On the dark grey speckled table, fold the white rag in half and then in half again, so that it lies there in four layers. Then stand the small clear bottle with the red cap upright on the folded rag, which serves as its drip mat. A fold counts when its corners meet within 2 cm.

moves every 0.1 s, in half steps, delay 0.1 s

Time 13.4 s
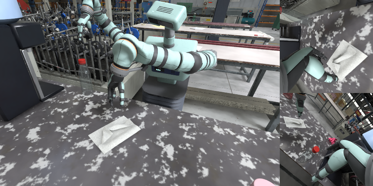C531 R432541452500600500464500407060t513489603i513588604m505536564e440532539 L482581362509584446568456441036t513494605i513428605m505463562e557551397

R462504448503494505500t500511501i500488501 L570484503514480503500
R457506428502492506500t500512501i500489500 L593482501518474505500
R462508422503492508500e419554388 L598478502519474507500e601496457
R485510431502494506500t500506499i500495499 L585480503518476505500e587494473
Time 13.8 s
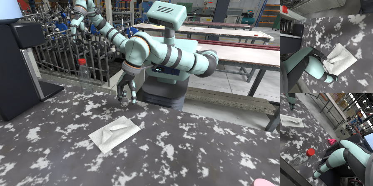C531 R422542438496600503469501405039t513503606i513573606m505537563e428537522 L499577362513590458579465449036t513494605i513428605m505463562e576551387

R506510446499498506500t500504498 L569484504515480505500
R518508450499498506500t500498500i500499500 L562486504514484503500
R541506448500494507500t500506500i500490499m500500499 L572480502513482506500
R561510440501492509500t500501500i500499500m501500500 L589478503517476508500
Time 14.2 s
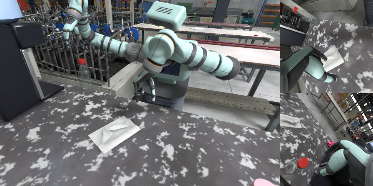C531 R425545426493600503472501404036t513505605i513569605m505537562e419550500 L513574363514594469587473458036t513494605i513428605m505463562e592550383

R575512436501494509500 L601480502519474512500
R582514439503494508500i500502500 L604480503519474512500
R581514444502492506500t500502500i500502500e515506412 L604478503519474512500
R575512450500492507500m499500500e519506417 L602476504519474512500
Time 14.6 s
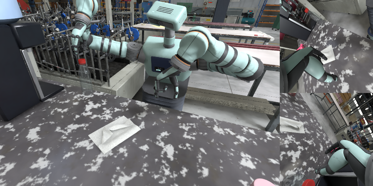C531 R440549413487599504476501403033t513507605i513568605m506537562e420550481 L532571363511598482594484471036t513494605i513428605m505463562e615551384

R568510454499494506500e522502427 L600478505517474513500
R558508461500494504500e523502436 L595480504515476512500
R541504474 L585480503514480510500
R518502491 L573484503511484510500
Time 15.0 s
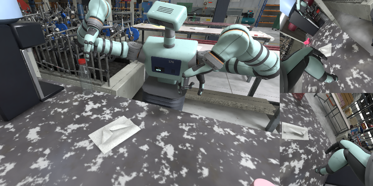C531 R453551403483598504481501402032t513509605i513570605m505536562e424550469 L553567364504600495599496488036t513494605i513428605m505463562e636551392

L549488502507488507500
L521492503
hold
hold
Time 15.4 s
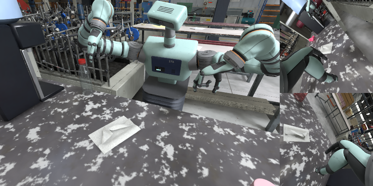C531 R454552402483598504481500402032t513509605i513570605m505536562e424550469 L562565365499600500600501495036t513494605i513428605m505463562e642551395

hold
hold
hold
R500494504 L498498501
R500494504 L497498502
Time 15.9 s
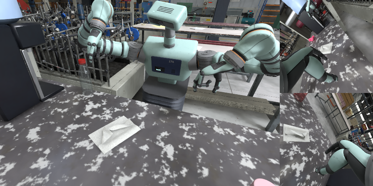C531 R454552402483598504481500402032t513509605i513570605m505536562e424550469 L561565364500600500600500495036t513494605i513428605m505463562e641551395

R500494504
R500496504
hold
hold
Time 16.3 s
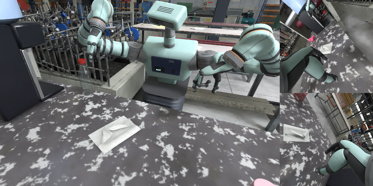C531 R454551403483598504481500402032t513509605i513570605m505536562e424550469 L561565364500600500600500495036t513494605i513428605m505463562e641551395

Re500488507
Re499470524 Le494502494
Re501458532
Re503458534
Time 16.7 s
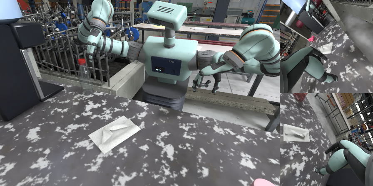C531 R454551403483598504481501402032t513509605i513570605m505536562e424543474 L561565364500600500600500495036t513494605i513428605m505463562e641551395

Re506458532
R501496502e509458530
Re510460527
Re512462523
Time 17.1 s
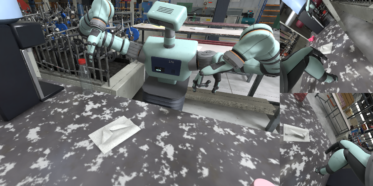C531 R454551403483598504481501402032t513509605i513570605m505536562e426534482 L561565364500600500600500495036t513494605i513428605m505463562e641551395

Re514462522
Re516464521
Re518462522
Re521462518
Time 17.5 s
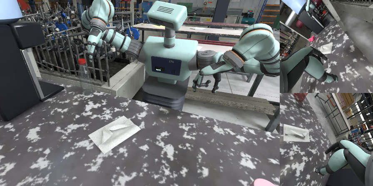C531 R454551403483598504481500402032t513509605i513570605m505536562e429525487 L561565364500600500600500495036t513494605i513428605m505463562e641551395

Re517470513
hold
hold
hold
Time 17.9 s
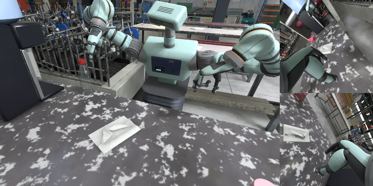C531 R454551403483598504481500402032t513509605i513570605m505536562e432522490 L561565364500600500600500495036t513494605i513428605m505463562e641551395

R520516476502496506500e504504462
R542534450502490511500e512508429
R553544434501488513500e522504415
R557546429500488514500
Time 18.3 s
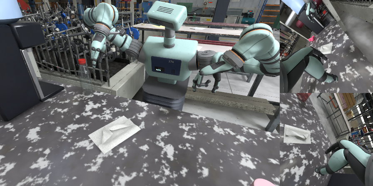C531 R461558393476597504487501401032t513509605i513570605m505536562e434522478 L561566364500600500600500495036t513494605i513428605m505463562e641551395

R559548429499488513500
R558552430499488513500
R554554432500488514500
R552560436500488514500
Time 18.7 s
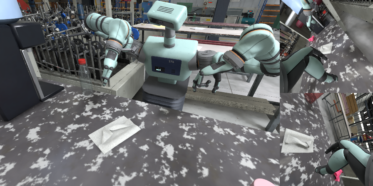C531 R473569377466594503495501400032t513509605i513570605m505536562e444523459 L561565364500600500600500495036t513494605i513428605m505463562e641551395

R546570442497488514500
R540576451497486514500
R530580465499488513500
R519578478498490511500
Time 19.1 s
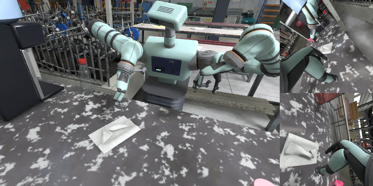C531 R482586366456590499504501400032t513509605i513570605m505536562e451530445 L561565364500600500600500495036t513494605i513428605m505463562e641551395

R511568488497492507500e516532469
R507552493498496504500e512524478
R503526498e503522486
Re498514494
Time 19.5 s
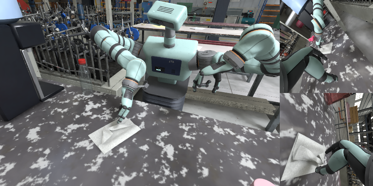C531 R484598363453588497508500400032t513509605i513570605m505536562e454535441 L561566364500600500600500495036t513494605i513428605m505463562e641551395

hold
R499496503
R499502503
R498526504
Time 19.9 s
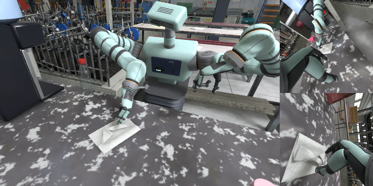C531 R483598363453588497508500400032t513509605i513570605m505536562e454536441 L561565364500600500600500495036t513494605i513428605m505463562e641551395

R497548502
R494548502
R489534502
R477514501
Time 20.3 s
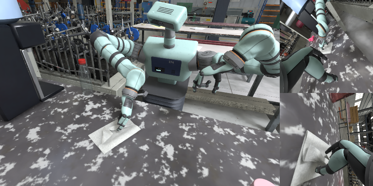C531 R482608363453588497508500400032t513509605i513570605m505536562e453541439 L561566364500600500600500495036t513494605i513428605m505463562e641551395

R464502499
R459496495
R459492491
R460486490
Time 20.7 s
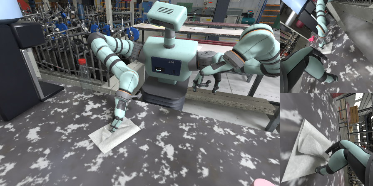C531 R473608361453588497508500400032t513509605i513570605m505536562e448542441 L561565364500600500600500495036t513494605i513428605m505463562e641551395

R460480492e488500510
R458478493e487496513
R457480496
R454492498
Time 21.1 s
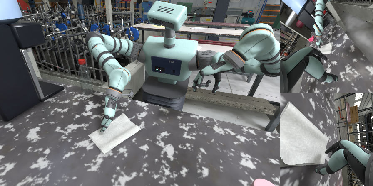C531 R465605360453588497508500400032t513509605i513570605m505536562e445542444 L561565365500600500600500495036t513494605i513428605m505463562e641551395

R451498501
R452502502
R456498502499502498500
R471474502498512494500
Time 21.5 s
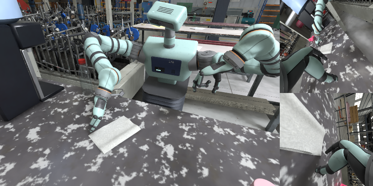C531 R455606359454589497507500400032t513509605i513570605m505536562e440544448 L561565364500600500600500495036t513494605i513428605m505463562e641551395

R487448501499524487500
R499438503499530484500
R509440506499530484500
R526456512498530485500e523474492
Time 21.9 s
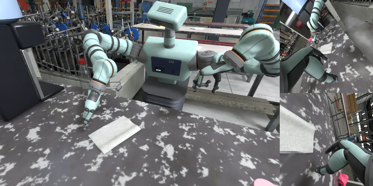C531 R454594360464593504487500401032t513509605i513570605m505536562e442539449 L561565364500600500600500495036t513494605i513428605m505463562e641551395

R543472515495530484500e527474490
R552486519495530484500e527480487
R556498521495528484500e530484483
R557502519495528484500e529484486
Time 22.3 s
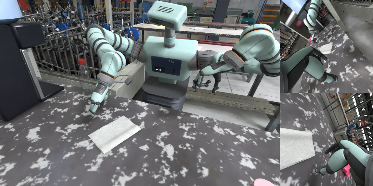C531 R465591363477597507465499406032t513509605i513570605m505536562e448533447 L561566364500600500600500495036t513494605i513428605m505463562e641551395

R556504521493530485500e530488483
R554504522493530485500
R554508522491530486500
R555508520491530486500
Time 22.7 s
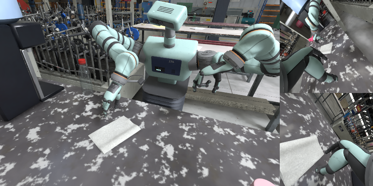C531 R479594368490599505442498418032t513509605i513570605m505536562e454529444 L561565364500600500600500495036t513494605i513428605m505463562e641551395

R555508520491530486500
R551506520490526488500
R542504518489522490500
R525502513494514494500
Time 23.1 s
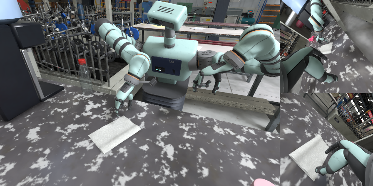C531 R489595370498600499429498430032t513509605i513570605m505536562e461526442 L561565364500600500600500495036t513494605i513428605m505463562e641551395

hold
hold
hold
hold
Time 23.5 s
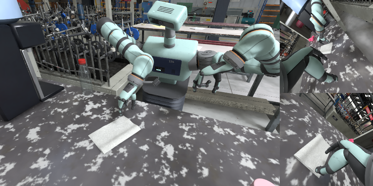C531 R490596371499600499427498431032t513509605i513570605m505536562e462525442 L561565364500600500600500495036t513494605i513428605m505463562e641551395

hold
R501538502
R501578502501500497500
R499576503
R499552503500500500500t500502500i500498500
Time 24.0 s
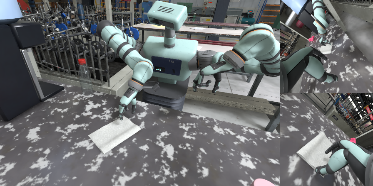C531 R491607371500600499427499431032t513509605i513570605m505536562e462532438 L561565364500600500600500495036t513494605i513428605m505463562e641551395

R497524502t500503500i500496500
R496504500t500509499i500490499m500500498
R494504499t501519497i502481497m500500497
R494504499500500500500t501522496i502479496
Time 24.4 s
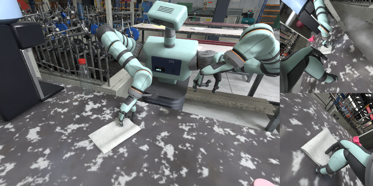C531 R490611370499600499427498431027t513512605i513565605m505537561e462533437 L561565365500600500600500495036t513494605i513428605m505463562e641551395

R494504499t501523495i502479495m500500497
R494502499t501514497i501488497
R496498498498500501500t500504500i500497500m501500497
R497498499t500500501i500501502
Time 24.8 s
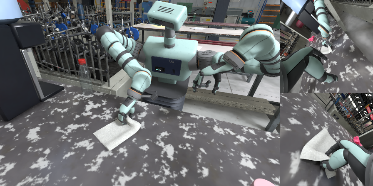C531 R489612369499600498427498431000t514532601i514546601m505536558e462534437 L561565364500600500600500495036t513494605i513428605m505463562e641551395

R494498499t499497501i499503502m501500500
R494500499t500494502i499507503m500499503
R494500499t499491502i498510503
R494500499498500501500t499495502i498508503m499500505
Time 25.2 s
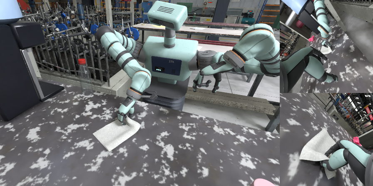C531 R489611369499600498427498431000t513529602i514547603m506536558e462534437 L561565365500600500600500495036t513494605i513428605m505463562e641551395

R494500499t499495502i498508502m500500502
R494500499499500503500t499499502i499504502m500501502
R493500500t500506499i500496499
R493502500498500501500t501515495i502486495m500501498
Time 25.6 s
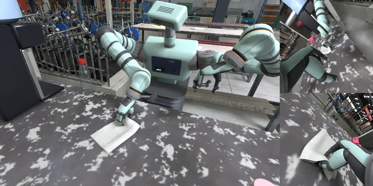C531 R488611368497600497427496431007t513525605i513553605m506536561e462534437 L561565365500600500600500495036t513494605i513428605m505463562e641551395

R493502497t502525490i504477490m500500497
R493498497498500504500t503523490i504480490
R494494499494500506500t503521490i504481490m500500497
R494494499491500508500t502522490
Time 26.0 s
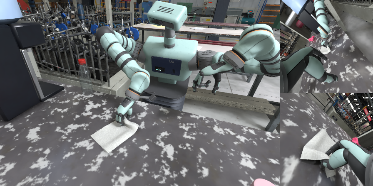C531 R487611367496600496427494432000t514533603i515545603m506536559e462534437 L561565364500600500600500495036t513494605i513428605m505463562e641551395

Ri504480489m500500497
Rt503522489i504479489
Rt503522489m500500497
R498494501
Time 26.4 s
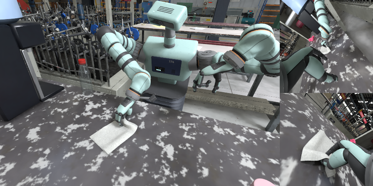C531 R486611367493599492428489432000t513534603i514545603m506537556e462534436 L561565364500600500600500495036t513494605i513428605m505463562e641551395

R498480501506500494500t503523488i504478488m500500498
R498468501511500488500m500501498
R499476503508500490500
hold
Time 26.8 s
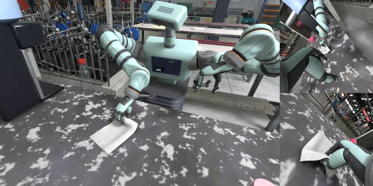C531 R486607366498600497427497431000t513533603i514545603m506537553e461533438 L561565364500600500600500495036t513494605i513428605m505463562e641551395

R499496503i504478488
hold
Rt503524488
hold
R497498502
hold
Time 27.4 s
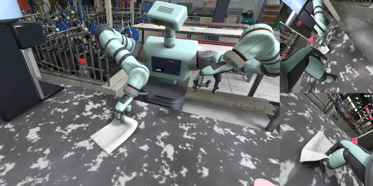C531 R486606366499600498427497431000t513533603i514545604m506538553e460533438 L561565364500600500600500495036t513494605i513428605m505463562e641551395

hold
R499498503i505477488
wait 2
Rt503526487i505477487
R494488499503498498500
R487472491507496493500
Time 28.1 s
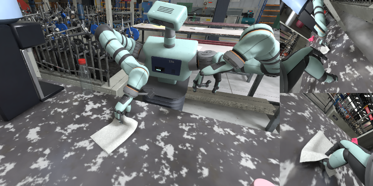C531 R486606366499600498427498431000t513533603i514544604m506538553e460533438 L561565364500600500600500495036t513494605i513428605m505463562e641551395

R479464482510496489500
R472468475511496488500
R468478468511496488500
R468488464511496488500
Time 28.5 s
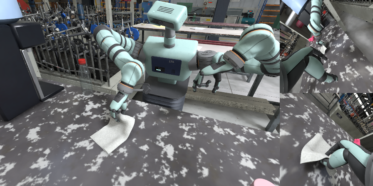C531 R481600362507600506430509429000t513533603i514544604m506538553e457535438 L561565364500600500600500495036t513494605i513428605m505463562e641551395

R469502465511498488500
R468516468510498489500
R471524473510498489500
R477526479511496491500
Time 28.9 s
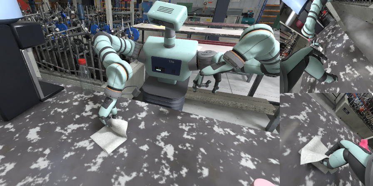C531 R475602354515598515433522429000t513533603i514545604m506538553e458544434 L561565364500600500600500495036t513494605i513428605m505463562e641551395

R483520485511496491500
R489512490511498488500
R492506495509498492500t503523489i505479489m500500501
R493500497t501513495i502489495m500498503
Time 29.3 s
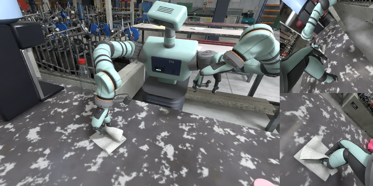C531 R472607350523594525436534430000t513533603i514545604m506538553e462551430 L561565364500600500600500495036t513494605i513428605m505463562e641551395

R493498500t500498500i500503500m500500505
R496496500t500494501i499507501m500499505
R496494500t500491501i499509501m500500504
R496492500t500491501i499508501
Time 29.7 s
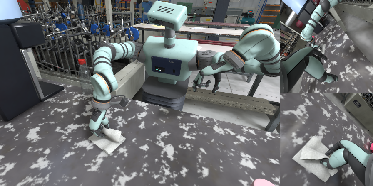C531 R471607349523594526437534430000t513530604i513549605m506537558e463552429 L561565364500600500600500495036t513494605i513428605m505463562e641551395

R497488499i500506500m499500502
R497482499t500496500i500503500
R497474502499500498500t500496500i500504500m500500502
R497466502m500500502
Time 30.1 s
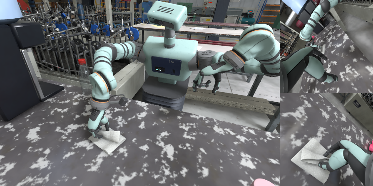C531 R470603348523594525437534430012t513522604i513556605m505536560e465551429 L561565364500600500600500495036t513494605i513428605m505463562e641551395

R498460501494500506500t500495500i500505500
R504456502485500514500t500492500i500507500
R515460502478500518500m500500501e494456516
R532476499478500521500e508466509
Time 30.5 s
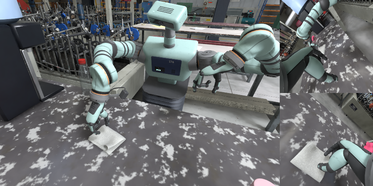C531 R470596347517597518435525428020t513516604i513562605m505536562e463544432 L561565364500600500600500495036t513494605i513428605m505463562e641551395

R542490495478500521500
R544498491477500519500
R533500493484500515500
R513500499493500507500
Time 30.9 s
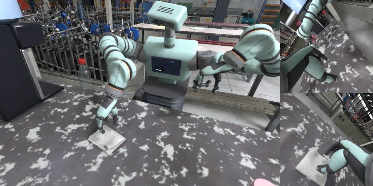C531 R479595345500600502433501426025t513513604i513565605m505536562e467539432 L561565364500600500600500495036t513494605i513428605m505463562e641551395

hold
hold
hold
R493526504499488498500
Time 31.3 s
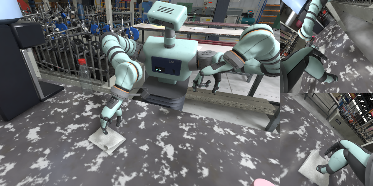C531 R479595344500600500433500426025t513513604i513565605m505536562e467539432 L561565364500600500600500495036t513494605i513428605m505463562e641551395

R489552502499480498500
R492552498500486500500
R500536496
R506522494
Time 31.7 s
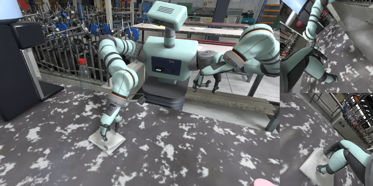C531 R478606343500600500441500420025t513513604i513565605m505536562e464545431 L561565364500600500600500495036t513494605i513428605m505463562e641551395

R507514493
R508510490
R507506489
R506504494
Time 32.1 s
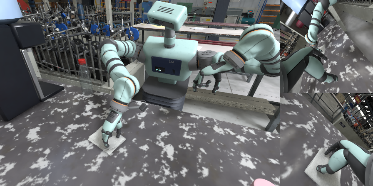C531 R480608341500600500440500420025t513513604i513565605m505536562e467548429 L561565364500600500600500495036t513494605i513428605m505463562e641551395

R503496501
R499476503
R498456504
R496430509e503472508
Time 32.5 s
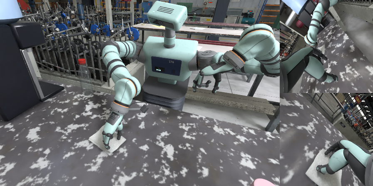C531 R480606340500600500440500420025t513513604i513565605m505536562e468547429 L561565364500600500600500495036t513494605i513428605m505463562e641551395

R494416513e501462513
R495442510 L499496503
R497478507
hold
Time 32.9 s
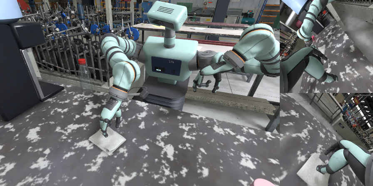C531 R480593341500600500440500420025t513513604i513565605m505536562e467541431 L561565365500600500600500495036t513494605i513428605m505463562e641551395

hold
Ri500501500
Rt500497501i500504501m500500504
Rt500490501i501512501m499503517
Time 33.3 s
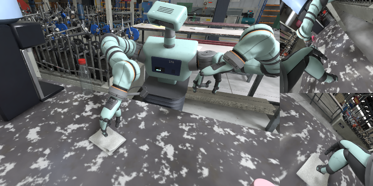C531 R479593341500600500440500420025t513513604i513565605m505536563e467541431 L561565364500600500600500495036t513494605i513428605m505463562e641551395

Rt500483500i503518500m498521535
Rt500480498i504517499m498541537
Ri504512498m499549525
Ri502507498m500531510
